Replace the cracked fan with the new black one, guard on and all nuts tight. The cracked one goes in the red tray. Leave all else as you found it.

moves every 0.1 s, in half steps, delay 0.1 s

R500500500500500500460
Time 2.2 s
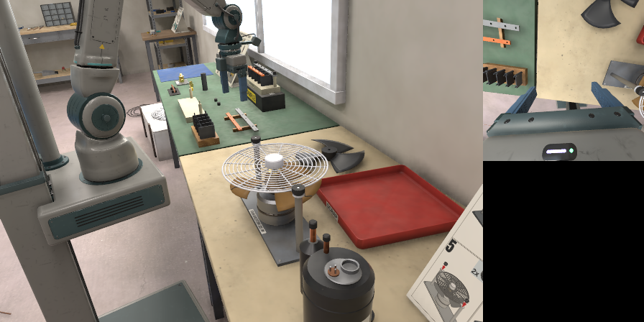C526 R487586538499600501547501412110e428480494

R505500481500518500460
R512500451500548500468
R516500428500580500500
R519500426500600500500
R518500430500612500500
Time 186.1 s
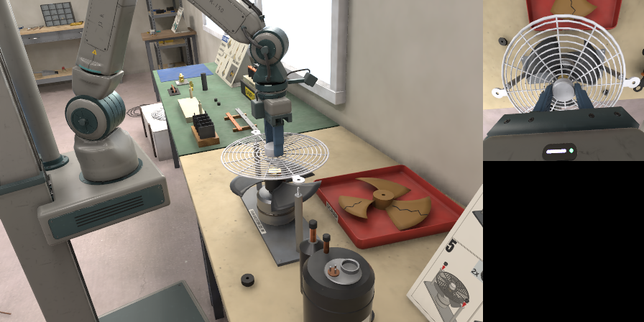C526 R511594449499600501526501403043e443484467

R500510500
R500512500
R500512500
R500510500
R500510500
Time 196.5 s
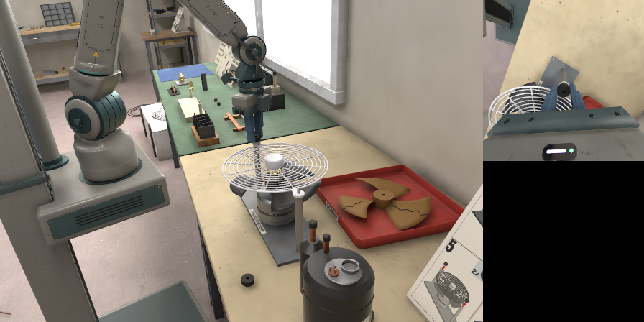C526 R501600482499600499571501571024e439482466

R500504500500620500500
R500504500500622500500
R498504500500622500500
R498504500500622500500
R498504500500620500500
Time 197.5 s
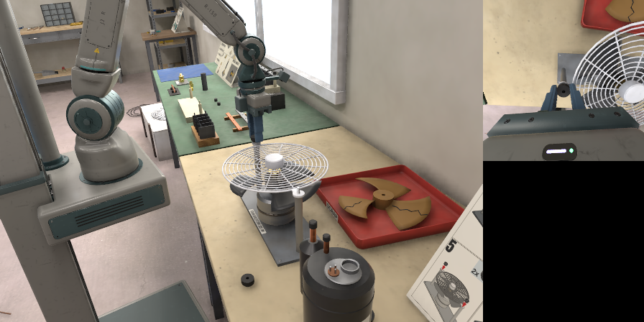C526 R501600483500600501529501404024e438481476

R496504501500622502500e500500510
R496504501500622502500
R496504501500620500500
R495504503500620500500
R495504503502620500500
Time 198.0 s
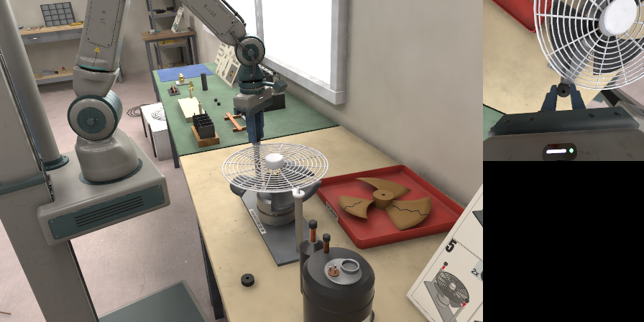C526 R502600483501600501433501426024e437481479

R495504503502622500500
R497504504502622500500
R497504504502622500500
R497504504502620500500
R499502504502620500500
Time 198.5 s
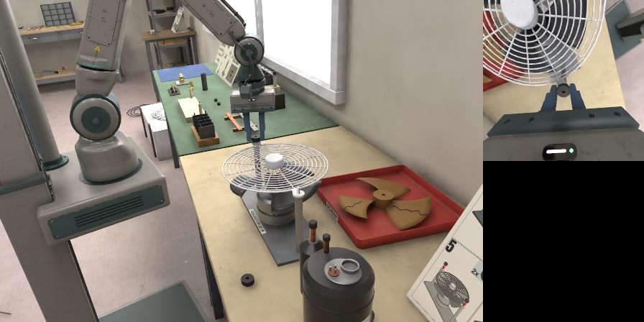C526 R502600482501600500402501520024e437482483

R499502504502620500500
R499502504502614500500
R501502504502576500500
hold
hold
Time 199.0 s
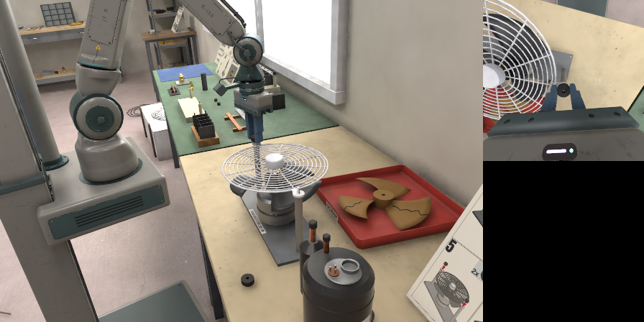C526 R502600482501600499449501586024e437482488

hold
R500500500500500500500
hold
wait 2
R502500500500500500514
R502500500500500500510
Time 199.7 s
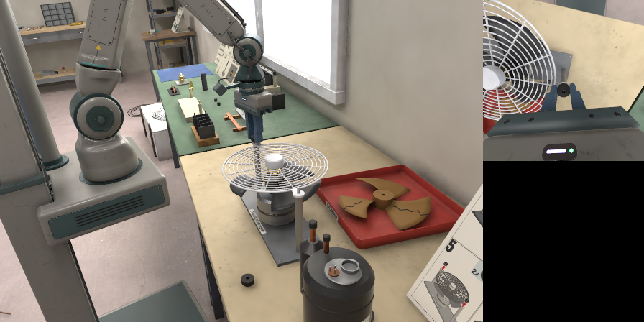C526 R502600482501600499449501586024e437482488

hold
hold
R500500502500482500500
R500502502502436500500
R500502502502394500500
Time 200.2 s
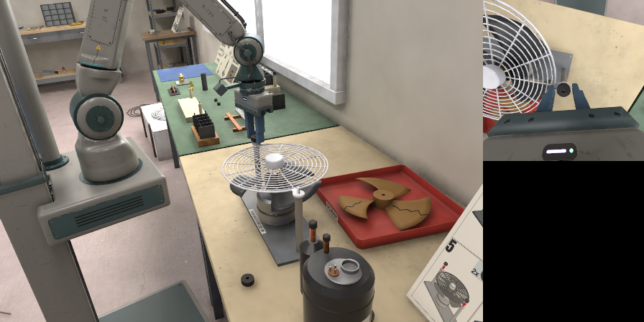C526 R502600482501600499446501584034e437482488

R500502500500374500500
R500500502500370500500
R500500502500370500500
R500500500502370500500
R498500498500370500500
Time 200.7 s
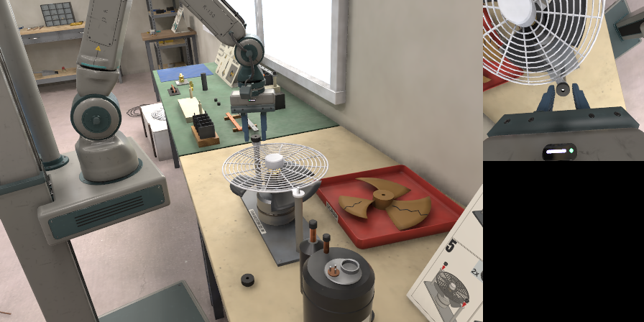C526 R502601483501600500400501499034e438482483

R500498500500372500500
R500498500500372500500
R500498500500370500500
R500500498500370500500
R500500500500370500500
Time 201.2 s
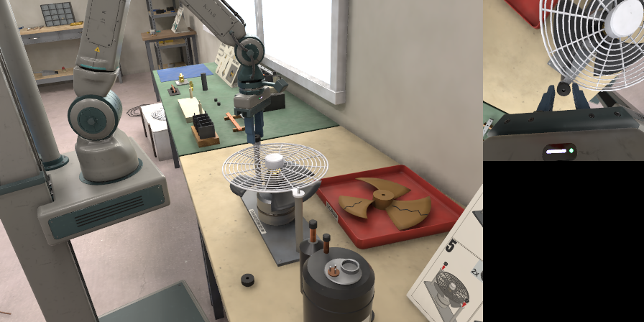C526 R501600484500600501457501410034e437481479

R500500500500370500500
R500500500500370500500
R500498500500370500500
R500498500500370500500
R500500500500370500500
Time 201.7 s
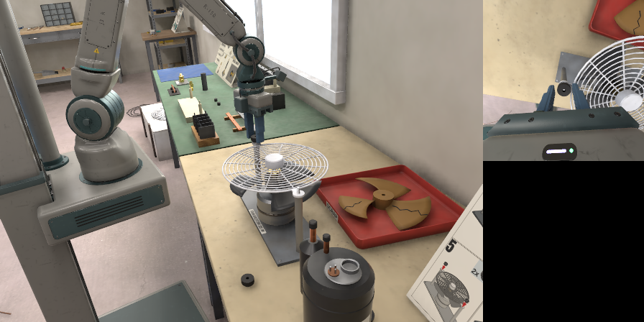C526 R500600483499600501571501430034e438481474

R500500500500370500500
R500500500500370500500
R500498500500370500500
R498500500500370500500e502502474
R500500500500370500500
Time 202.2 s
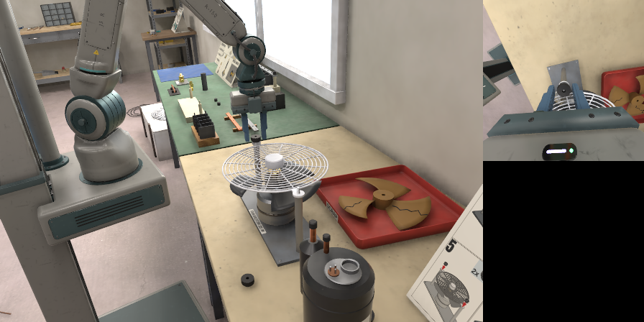C526 R500600482499600500597501523034e438482470

R500500498500372500500
R500498500500390500500
R500500500500434500500
R500500500
hold
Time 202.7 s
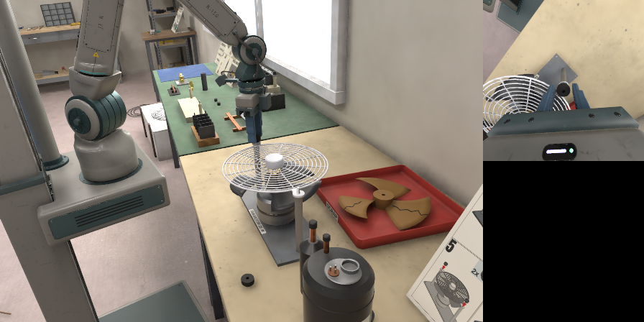C526 R501600482500600499538501592034e439482465

hold
R500500500500502500480
hold
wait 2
R500500500500502500500
R500500500500540500500
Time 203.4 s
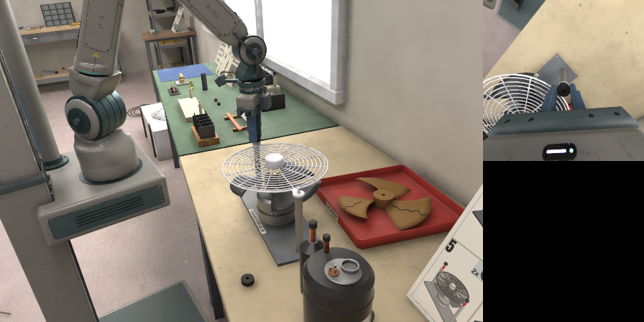C526 R501600481500600499538501593024e439482465

R500500500500588500500
R500500500500620500500
R500500500500628500500
R498500500500630500500
R498500500500630500500
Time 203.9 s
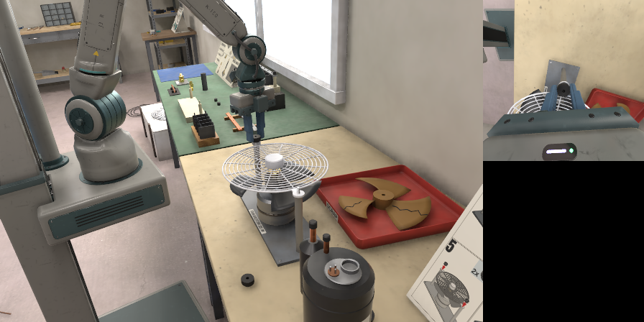C526 R501600482499600499589501546024e438482469

R498500500500630500500
R498500500500630500500
R496500499500630500500
R496500499500630500500
R496500499500630500500
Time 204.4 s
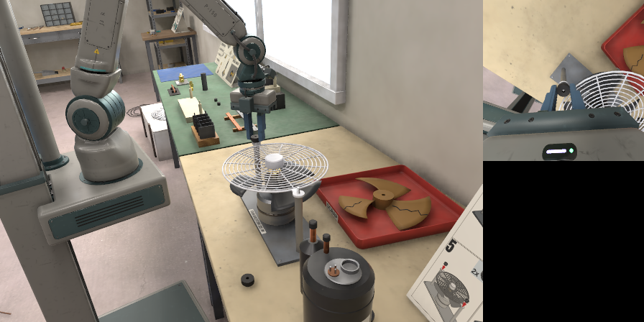C526 R500600483499600501580501440024e438481474

R496500499500630502500
R496500499500630502500
R496500501500630502500
R496500501500630502500
R496500501500630502500
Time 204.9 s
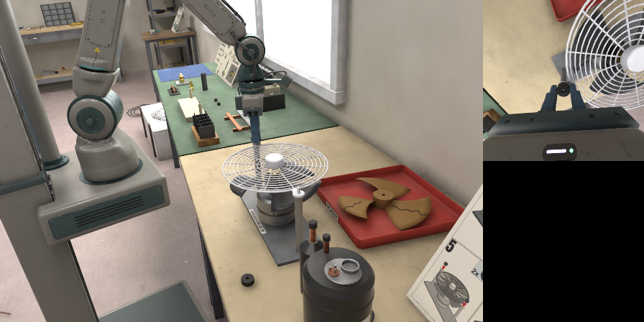C526 R501600483500600501480501402024e437481478

R496500501500630500500
R496500501500630500500
R496500501502630500500e500502510
R498500502502630500500
R497500504502630500500
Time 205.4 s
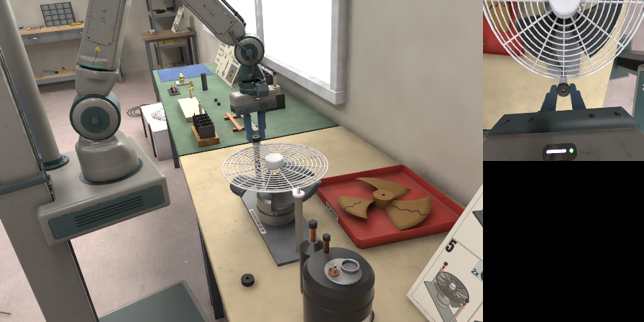C526 R502600483501600500403501475024e437481482

R497500504500630500500
R497502504500630500500
R498502502500626500500
R500502502500588500500
R500502502500542500500
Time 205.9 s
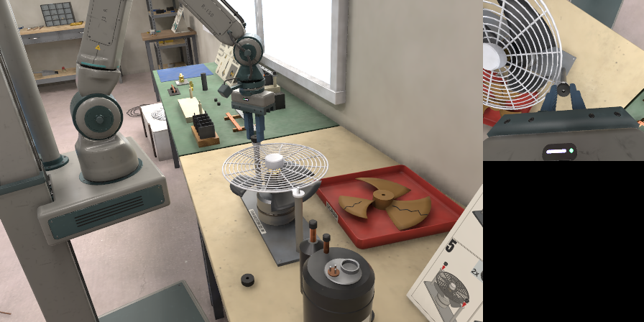C526 R502600482501600499435501576024e437482487

hold
hold
R500502502500498500514
R500502502500498500510
R500500500500496500500
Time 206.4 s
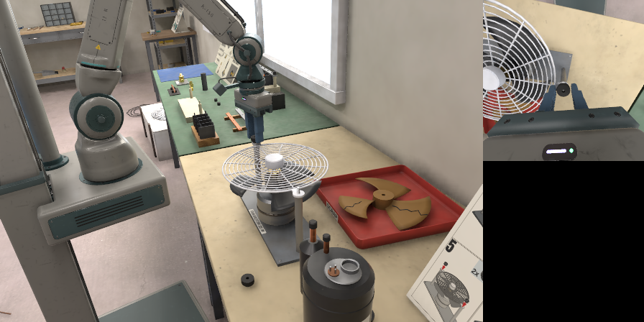C526 R502600482501600499450501587038e437482488

R500500498500460500500
R500500500500412500500
R500500500500378500500
R500498500502370500500
R500498500502370500500
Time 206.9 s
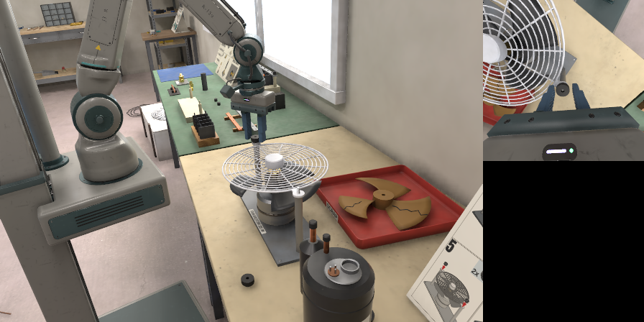C526 R502600483501600499415501552034e437482486

R500500500500370500500
R500500500500370500500
R500500500500370500500
R500500500500370500500
R500500500500370500500
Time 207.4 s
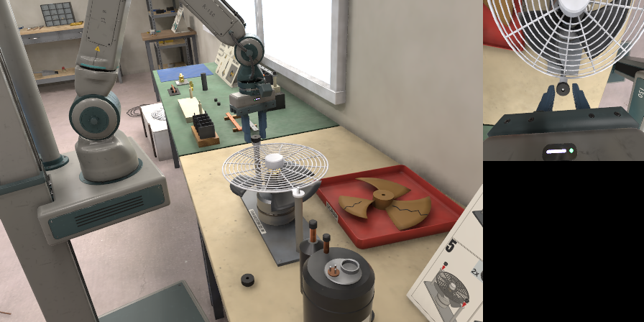C526 R502600484501600501416501446034e437481481

R500500500500370500500
R500500500500370500500
R500500500500372500500
R500500500500372500500
R500500500500370500500
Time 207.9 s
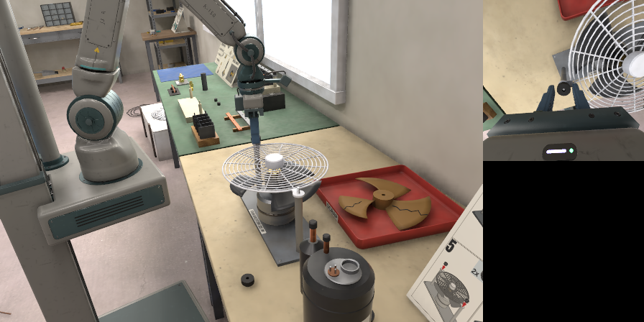C526 R500600483500600501512501401034e437481477

R500500500500370500500
R500500500500370500500e502502476
R500500500500370500500
R500500498500370500500
R500498500500370500500
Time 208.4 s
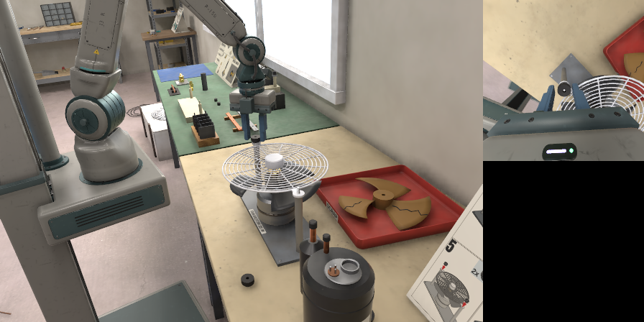C526 R500600482499600500595501467034e438482472

R500500500500370500500
R500500498500370500500
R498500498500370500500
R500500500500374500500
R500500500500412500500
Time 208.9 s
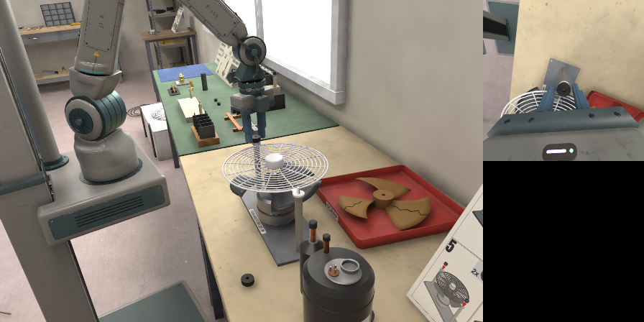C526 R501600481500600499562501578034e438482466

R500500500500458500500
hold
hold
hold
R500500500500502500479
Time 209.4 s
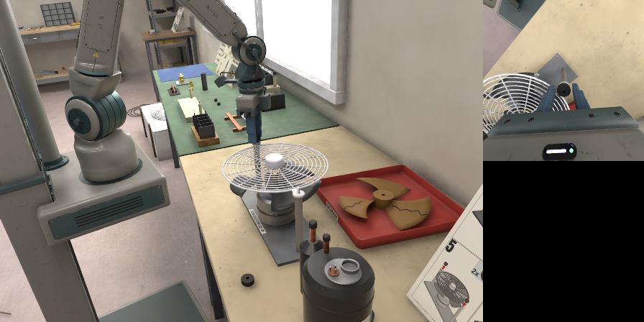C526 R501600481500600499537501593034e439482465

hold
hold
hold
R500500500500518500500
R500500500500564500500
